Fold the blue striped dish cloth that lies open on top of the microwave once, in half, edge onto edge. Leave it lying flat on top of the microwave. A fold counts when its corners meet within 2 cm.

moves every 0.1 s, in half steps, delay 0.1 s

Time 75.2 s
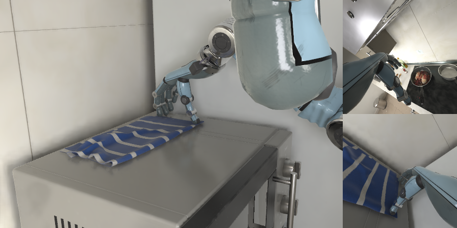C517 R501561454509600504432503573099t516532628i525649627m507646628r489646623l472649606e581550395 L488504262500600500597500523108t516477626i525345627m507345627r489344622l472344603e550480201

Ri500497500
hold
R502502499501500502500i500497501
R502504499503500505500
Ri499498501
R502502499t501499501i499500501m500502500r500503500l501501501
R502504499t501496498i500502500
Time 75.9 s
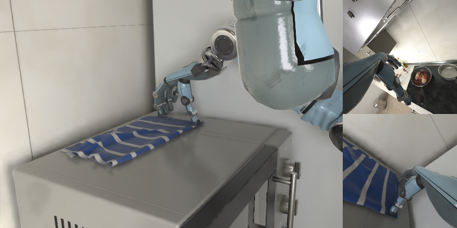C517 R501561454507600505432501573097t515532628i525645628m507646628r489646623l472649606e582552394 L488504262500600500597500523108t516477626i525345627m507345627r489344622l472344603e550480201

R503504498502498499500t500490496i500504500m500503500r500504499l500504499
R503504498t500488494l500502499
R503504498500498500500t500493497i500504499m500503499r500503500l500502499
R503502498500496500500t501502501i500503499r500502500
R503502498t500504503i500505500m500503500r500503500l500501499
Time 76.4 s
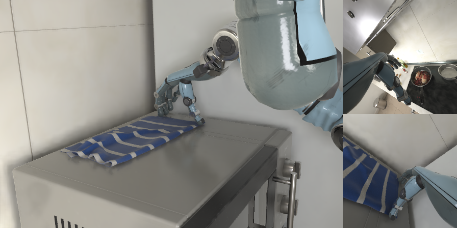C517 R502561453507600506431500572108t516520624i524650627m507650627r489651622l473653605e584552394 L488504262500600500597500523108t516477626i525345627m507345627r489344622l472344603e550480201

R503500498500498500500t500503502
R503500498
Rt500500499i501500500
Rt500501500i500498501m500498500r500494500l499498500
Rt500504501i500494501m500496500l499498500
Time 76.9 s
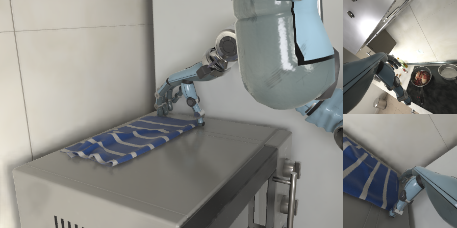C517 R502562453506600507430500571108t516526626i525655627m507652627r489653622l473652606e584553394 L488504262500600500597500523108t516477626i525345627m507345627r489344622l472344603e550480201

R502500499r500495500l499498499
Rt500502501r500498500
Rt500503500i500495500m500496500r500495500l500497497
Ri500496500r500495500
Rt500502499r500496500l500497500
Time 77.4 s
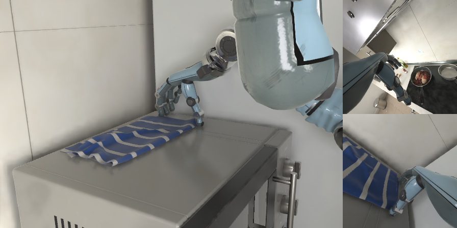C517 R502561453506600507430500571103t516529628i525649628m507648627r489646622l472648607e584553394 L488504262500600500597500523108t516477626i525345627m507345627r489344622l472344603e550480201

Rt500502499i500498500m500498500r500497500l500498500
R498500501496500498500
R497494502492500491500l500498500
R495490503487500487500t500502501i500498500m500499500r500498500
R491488508483500484500
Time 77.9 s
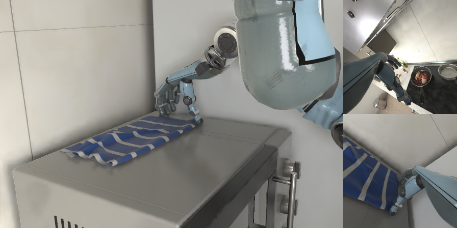C517 R502561453511599502430506571098t516531626i525647627m507644627r489641622l473643607e581548396 L488504262500600500597500523108t516477626i525345627m507345627r489344622l472344603e550480201

R491488508486500485500t500492499i500507500m500509500r500510500l500509499
R494492506492500491500t500492498i501509500m500509500l498516494
R498492501499500498500i501509500r500510500l500509498
R502486499503500505500r500505500
R500480500506500506500t500502500i500497500m500497500r500501500l501496504
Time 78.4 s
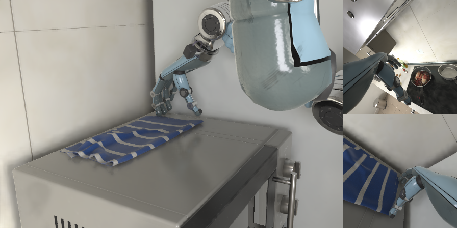C517 R501558454519598494431518570108t516525626i525654627m507652627r489650622l471657602e576542398 L488504262500600500597500523108t516477626i525345627m507345627r489344622l472344603e550480201

R496482500505498504500i500494500m500497500r500499500
R492488503t500505501m500495500r500495500l500498502
R492492503503498501500t500504500i500495500l500497501
R492494503503498501500t500503501i500495500m500495500r500495500l500495500
R492494503501496502500t500502501i500494500m500496500r500496500
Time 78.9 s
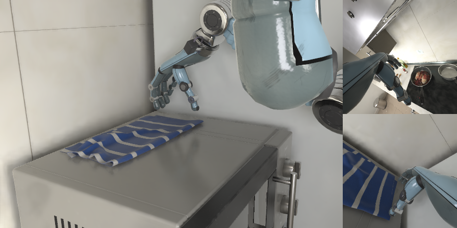C517 R499555455516599498429513569101t516530627i525648627m507647627r489648622l473650608e575541398 L488504262500600500597500523108t516477626i525345627m507345627r489344622l472344603e550480201

R492496503501496502500t500505500i500494500m500495500r500495500
R492496503504498502500i500495500m500495500r500496500l500497499
R492498503t500504499i500494500m500495500r500495500l500495500
R492500503503498501500m500495500r500495500l500495500
R492498503503496501500t500510499i500494500m500495500r500495500l500496500
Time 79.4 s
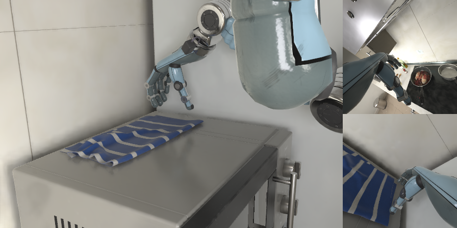C517 R497554456515599500428511568090t516534628i525640627m507640627r489641622l473644607e574540398 L488504262500600500597500523108t516477626i525345627m507345627r489344622l472344603e550480201

R492500503t500500499i500498500m500499500r500495500l500495500
R492500503501498502500t500505501i499493501m500496500r500494500l500493500
R492500503504498502500t500505500i500496500m500495500l500496500
R492502503504498502500t500512500i500495500r500495500l500496499
R492504503501498502500t500509500i500496500m500495500r500496500l500496500
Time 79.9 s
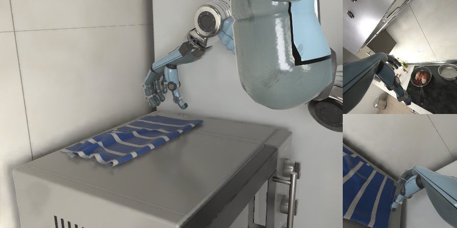C517 R494554457514599503426508566073t516543628i525631627m506633627r489632622l473635607e573540398 L488504262500600500597500523108t516477626i525345627m507345627r489344622l472344603e550480201

R492502503501496502500i500495500m500495500r500495500l500496500
R492500503t500504500i500495500m500495500r500496500l499495500
R492502503503498501500t500505500i500495500m500495500r500495500l500496500
R492504503504498502500t500505500i500495500m500495500r500495500l500495500
R492504503t500505500i500495500m500495500r500495500l500495500
